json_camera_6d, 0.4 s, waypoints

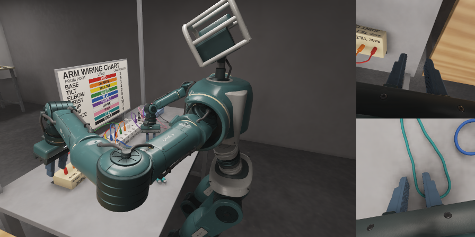R -159 154 1129, 0 100 5, -100 0 -7, 24. L -377 155 599, -34 81 47, -33 36 -87, 30. Base. Camera 598, 3 -92 -39
{"right": {"position": [-0.159, 0.154, 1.129], "rotation": [0.068, 0.054, -0.996, -0.998, 0.000, -0.068], "gripper": 0.024}, "left": {"position": [-0.377, 0.155, 0.599], "rotation": [0.878, 0.456, -0.147, -0.333, 0.359, -0.872], "gripper": 0.030}, "base": [0.000, 0.000, 0.000]}

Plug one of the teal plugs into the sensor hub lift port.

{"right": {"position": [-0.159, 0.154, 1.130], "rotation": [0.069, 0.055, -0.996, -0.998, -0.001, -0.069], "gripper": 0.000}, "left": {"position": [-0.377, 0.155, 0.600], "rotation": [0.876, 0.462, -0.142, -0.333, 0.363, -0.870], "gripper": 0.030}, "base": [0.000, 0.000, 0.000]}
